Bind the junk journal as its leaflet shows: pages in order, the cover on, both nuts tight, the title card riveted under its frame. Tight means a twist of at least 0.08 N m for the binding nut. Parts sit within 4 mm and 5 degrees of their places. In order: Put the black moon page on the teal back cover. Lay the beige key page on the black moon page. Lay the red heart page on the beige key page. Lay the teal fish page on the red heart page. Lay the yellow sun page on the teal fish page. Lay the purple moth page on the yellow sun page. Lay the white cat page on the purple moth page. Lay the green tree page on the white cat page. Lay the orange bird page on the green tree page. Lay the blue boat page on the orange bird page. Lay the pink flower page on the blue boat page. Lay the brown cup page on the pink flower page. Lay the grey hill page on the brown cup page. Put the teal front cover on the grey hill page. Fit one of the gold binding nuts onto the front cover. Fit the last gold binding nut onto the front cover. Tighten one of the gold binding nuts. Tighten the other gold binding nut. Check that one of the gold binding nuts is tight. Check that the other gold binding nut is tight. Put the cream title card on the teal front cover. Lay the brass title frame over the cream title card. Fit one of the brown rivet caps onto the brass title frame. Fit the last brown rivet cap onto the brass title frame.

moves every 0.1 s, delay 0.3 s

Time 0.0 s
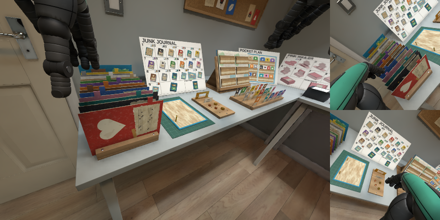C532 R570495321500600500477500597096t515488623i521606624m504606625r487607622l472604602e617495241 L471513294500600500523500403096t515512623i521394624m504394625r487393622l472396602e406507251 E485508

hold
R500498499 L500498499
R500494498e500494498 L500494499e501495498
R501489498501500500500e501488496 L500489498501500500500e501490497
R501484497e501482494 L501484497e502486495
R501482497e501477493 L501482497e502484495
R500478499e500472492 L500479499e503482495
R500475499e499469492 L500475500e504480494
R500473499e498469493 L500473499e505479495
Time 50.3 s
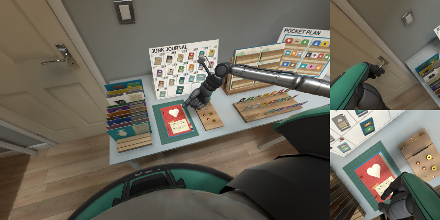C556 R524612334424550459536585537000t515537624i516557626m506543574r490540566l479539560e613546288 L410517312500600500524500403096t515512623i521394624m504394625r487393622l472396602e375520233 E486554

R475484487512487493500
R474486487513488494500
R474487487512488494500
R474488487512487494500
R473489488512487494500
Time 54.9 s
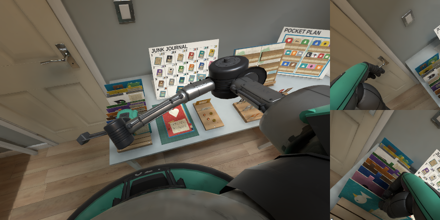C556 R461616308498600507476493597000t515539624i517551625m506543572r490540563l479539558e545554316 L410517312500600500524500403096t515512623i521394624m504394625r487393622l472396602e375519233 E486554

R501445499m500500497r500500497l500500498e499478505
R502446500499500500500e501477505
R508453502496502501500m500500497r500501498l500501498e506478504
R515461506494506502500e516474505
R522479510491509504500e528476504
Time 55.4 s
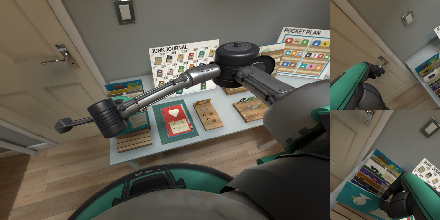C555 R461594309498600507476492597000t515540624i517552626m506544567r491540559l479539554e545545319 L410517312500600500524500403096t515512623i521394624m504394625r487393622l472396602e375519233 E486554

R527497512488512506500m500501498r499501499l500501499e537489501
R531506513486513506500e541505497
R531507512487512506500e543511494
R531508512487512507500r500501499l500501499e545510491
R530508512487513507500
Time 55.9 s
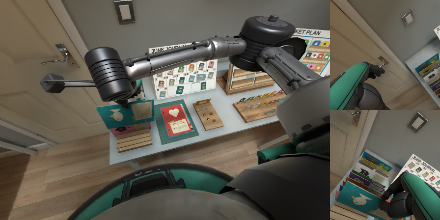C555 R470579312491599495488504599000t515540624i517552626m506544564r490541557l479540552e557535321 L410517312500600500524500403096t515512623i521394624m504394625r487393622l472396602e375519233 E486554

R530508512487513506500
R530507512487512506500
R530509512487512506500
R530510512487513506500
R529511513488513506500
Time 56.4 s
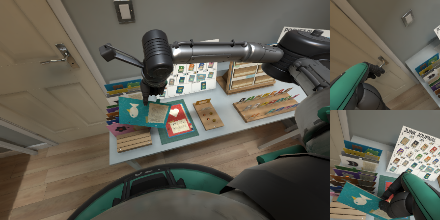C556 R486583317475594475509528595000t515540624i517552626m506545563r490542556l478542551e580540315 L410517312500600500524500403096t515512623i521394624m504394625r487393622l472396602e375519233 E486554

R529511513488512506500
R528511512488512506500
R526512511487512506500
R525515510487512506500
R523516509488512506500
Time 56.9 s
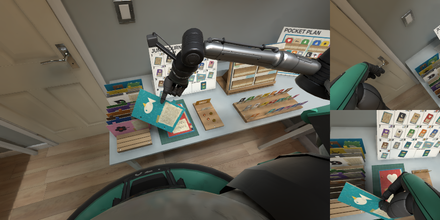C556 R503589324456580461526554580000t515540624i517552626m506545563r490542556l478542551e602542301 L410517312500600500524500403096t515512623i521394624m504394625r487393622l472396602e375519233 E486554

R522517509489512506500
R521519509489512506500
R520520509488511506500
R518521509488511506500t502510497r500501500
R517522509488512506500
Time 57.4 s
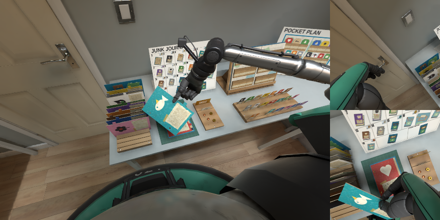C556 R515596329437565456535573559000t515540624i517552626m506545563r490542556l478542551e611542292 L410517312500600500524500403096t515512623i521394624m504394625r487393622l472396602e375519233 E486554

R516523508489512506500
R515524507489511506500
R514526507489511506500
R512527506489511506500
R511528505489511506500
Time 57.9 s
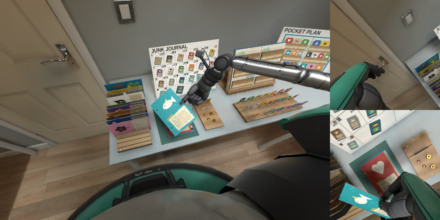C556 R523608334422547459535588533000t515540624i517552626m506545563r490543556l478542551e613544288 L410517312500600500524500403096t515512623i521394624m504394625r487393622l472396602e375519233 E486554

R510529505489511506500
R510528505489511505500
R510524505490510504500
R508520505492508504500
R505514504494506503500
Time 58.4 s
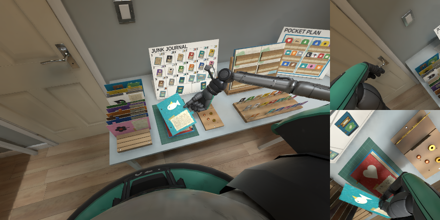C556 R528621337411531467529595509000t515540624i517552626m506545563r490543556l478542551e612549287 L410517312500600500524500403096t515512623i521394624m504394625r487393622l472396602e375519233 E486554

R503509502496504502500
R502505501
hold
hold
hold
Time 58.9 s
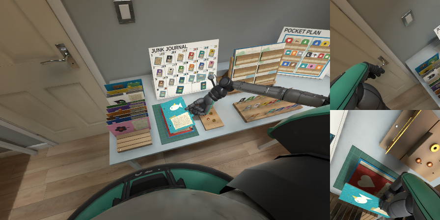C556 R532630340405520476523597492000t515540624i517552626m506545563r490543556l478542551e610554288 L410517312500600500524500403096t515512623i521394624m504394625r487393622l472396602e375519233 E486554

hold
R500504501501501500500
R500509501
R499510500
R499508499
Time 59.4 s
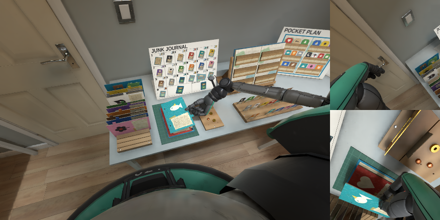C556 R532631340405520476523597492000t515540624i517552626m506545563r490543556l478542551e610555288 L410517312500600500524500403096t515512623i521394624m504394625r487393622l472396602e375519233 E486554

R499506499
R498505499
R497504499
R498504499
R499505500
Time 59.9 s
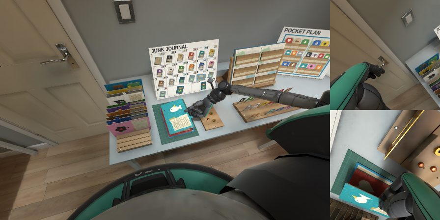C556 R531635340405521477523597493000t515540624i517552626m506545563r490543556l478542551e608557289 L410517312500600500524500403096t515512623i521394624m504394625r487393622l472396602e375519233 E486554

R500506500
hold
hold
hold
Rt502505499i501496499
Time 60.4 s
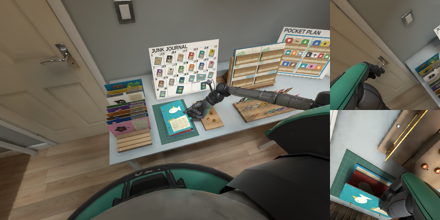C556 R531638340405521477523597493000t515540624i517552626m506545563r490543556l478542551e607558289 L410517312500600500524500403096t515512623i521394624m504394625r487393622l472396602e375519233 E486554

Rt499500500i500499500
Rt500499500i500501500
Rt500498500i500501500
Rt500499499i499503500
Rt500498499i499505500
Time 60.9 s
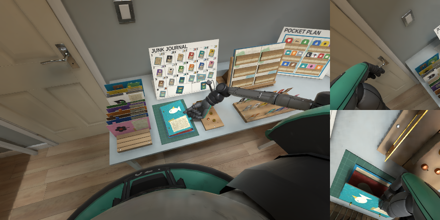C556 R531638340405521477523597493000t515539625i517552626m506545563r490543556l478542551e607558289 L410517312500600500524500403096t515512623i521394624m504394625r487393622l472396602e375519233 E486554

Rt500495500i498512500m500499504r500498503l500499503
Rt501495500i499513499m500498507r500497504
Rt501499500i500506499m500498505r500498507l501498506
R500500500t500501500i500501500m500500505
R503499501i500497500m500501504r500500504l500500503
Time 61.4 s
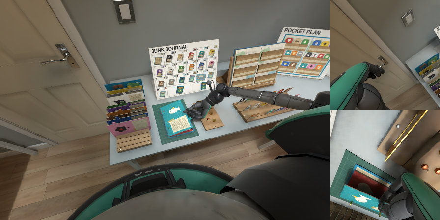C556 R531638340405521477523597493000t514535624i516555627m506544564r490542557l478541552e607558289 L410517312500600500524500403096t515512623i521394624m504394625r487393622l472396602e375519233 E486554

R508497502t500501500m500501504r500500502l500500502
R513491503502498500500r500500502
R515481505504496498500
R509472507507493496500m500500501l500500501
R497468507510490495500e505482503
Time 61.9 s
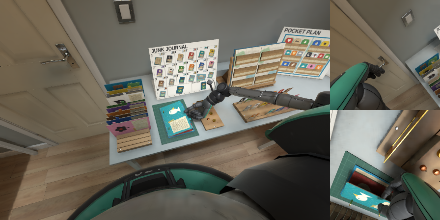C556 R532638340405521477523597493003t515534625i516560625m506543573r490540565l478540558e608558289 L410517312500600500524500403096t515512623i521394624m504394625r487393622l472396602e375519233 E486554

R485468508512488494500t500501500
R478470510513488493500t500506499i500496499m500500499r500500499l501500499
R474473512513488494500t500502500i500499500m499500500r499500500l501500500
R470475514512487494500t500502500i500499500m499500500r499500500
R468476515512487493500t501505498i501495498m500500498r500500498l500500499
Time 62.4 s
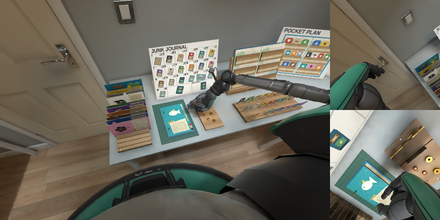C555 R534624343411532468530595511002t515534624i516559625m506543574r490540566l478539559e610550289 L410517312500600500524500403096t515512623i521394624m504394625r487393622l472396602e375519233 E486554

R468478516512488493500t500501500i500501500m501500500r501500500l500499500
R468479516513488494500t500504499i500498499m500500499r500500499l500500499
R467479515513488494500t500505498i500496499m500500497r500500497l501500497
R466480513513488493500
R467482512513488493500m500500497r500500497
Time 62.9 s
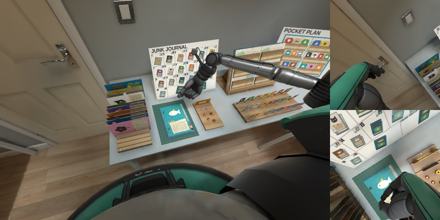C556 R517611351426553457535583542000t515539624i516556624m506543573r490540565l479539559e601549300 L410517312500600500524500403096t515512623i521394624m504394625r487393622l472396602e375519233 E486554

R468483511513488494500m500500497r500500497l500500498e474492519
R468485509512488494500m500500497l500500498
R469487509513488493500m500500497r500501497l500501498
R469489508513488493500m500500497r500501497l500501498
R469491507513488494500m500500497l500501498
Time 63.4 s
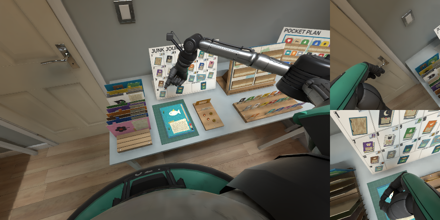C556 R502602358442569457532568566000t515542622i517554624m506544569r490540561l479539555e590548309 L410517312500600500524500403096t515512623i521394624m504394625r487393622l472396602e375519233 E486554

R468493506513488494500m500500497r500501498l500501498
R469494504513488493500m500501498
R470495503513488493500r499501499l500501499
R470498502513488494500m500501499r499502499
R470500502513488494500e474494505
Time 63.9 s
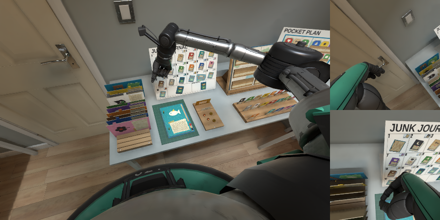C556 R484597363463586465520544587000t515542622i517554624m506544564r490541557l478541551e571544317 L410517312500600500524500403096t515512623i521394624m504394625r487393622l472396602e375519233 E486554

R470502500513488494500e474494504
R471503500513488494500e473496503
R471504499513488494500e472498502
R470503499513488494500e473499500
R470505498513488493500e471498499
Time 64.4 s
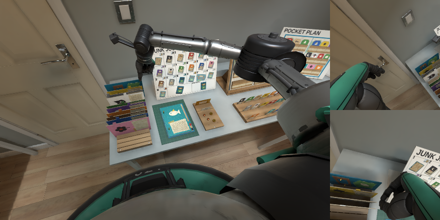C556 R468598364481596480503521598000t515542622i517554624m506545563r490543556l478542551e556542320 L410517312500600500524500403096t515512623i521394624m504394625r487393622l472396602e375520233 E486554

R470509498513488493500
R473514498511489495500
R478517498508492497500
R486518498505496498500
R492515499
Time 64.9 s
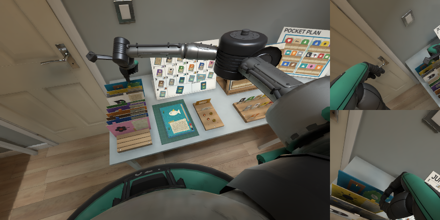C556 R454600365495600499483500599000t515542622i517554624m506545563r490543556l478542551e544541320 L410517312500600500524500403096t515512623i521394624m504394625r487393622l472396602e375519233 E486554

R497510499501499500500
hold
hold
hold
hold
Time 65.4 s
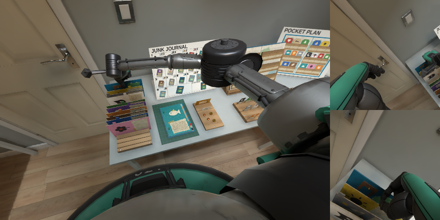C556 R447609364499600507475493597000t515542622i517554624m506545563r490543556l478542551e536545317 L410517312500600500524500403096t515512623i521394624m504394625r487393622l472396602e375519233 E486554

R499505501
R499510501
R499513500
R499513500
R499512500
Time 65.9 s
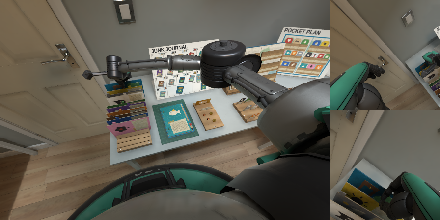C556 R447610364498600507475493597000t515542622i517554624m506545563r490543556l478542551e536545317 L410517312500600500524500403096t515512623i521394624m504394625r487393622l472396602e375519233 E486554

R499509500t500502500
R500509499500501500500t500500501i500499500m500500501r500500501l501500501
R500510500m500499502
R500507501t501503499i500496499r500499501
R500500500t502506498i501495498
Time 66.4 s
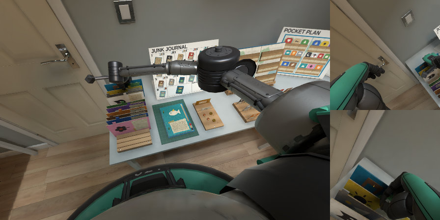C555 R446615365498600507475493597000t515541623i516554624m506545563r490543556l478542551e534549316 L410517312500600500524500403096t515512623i521394624m504394625r487393622l472396602e375519234 E486554

R500487499m500501499e502490503
R500473499r500501499l500500499
R500458499t501505499
R500449499m500500499
R500444500e505473505
